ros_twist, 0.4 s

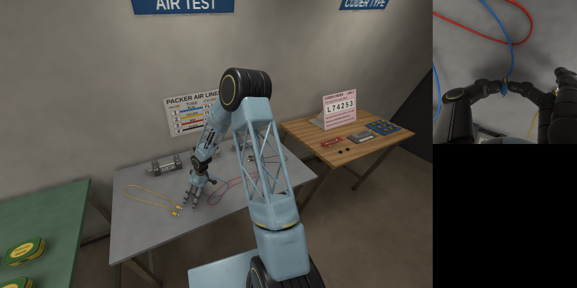R 621 133 33, 5 10 -99, -75 66 3, 9, tips 0 -17 158, 30 106 170, 0 15 160, -30 106 171. Base. Camera 22 182 916, 73 -19 -65, -26 -97 0

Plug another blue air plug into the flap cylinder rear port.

twist: {linear: {x: 0.063, y: 0.039, z: 0.029}, angular: {x: 0.28, y: 0.17, z: -0.39}}
gripper: {position: 0.000}
thumb: {thumb_x: 0.000, thumb_y: 0.013, thumb_z: -0.006}
index: {index_x: 0.000, index_y: -0.017, index_z: 0.009}
middle: {middle_x: 0.000, middle_y: -0.023, middle_z: -0.013}
ring: {ring_x: 0.000, ring_y: -0.015, ring_z: 0.009}
cmd_vel: {linear: {x: 0.000, y: 0.000}, angular: {z: 0.000}}
